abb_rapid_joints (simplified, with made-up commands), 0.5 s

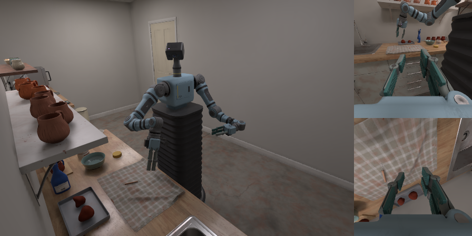R joints 12 58 103 35 -100 117, 378 -531 1065, 20 -41 -89, 89 -30 34, 42. L joints 31 3 52 91 -107 83, 390 17 1061, -26 -96 0, -96 26 0, 36. Torso joints 481. Camera 1102 -954 1678, -70 60 -39, 67 74 -4
T_ROB_R: MoveAbsJ [12.3,58.2,103.3,34.8,-100.4,117.0], v10, fine, tool0;
T_ROB_R: g_MoveTo 41.7;
T_ROB_L: MoveAbsJ [31.4,3.4,52.1,91.1,-107.2,83.5], v10, fine, tool0;
T_ROB_L: g_MoveTo 35.9;
Set_torso [481.3];

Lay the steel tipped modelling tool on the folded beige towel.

T_ROB_R: MoveAbsJ [13.4,57.1,103.8,33.5,-100.4,116.2], v20, fine, tool0;
T_ROB_L: MoveAbsJ [31.4,3.4,51.9,91.1,-107.3,83.4], v10, fine, tool0;
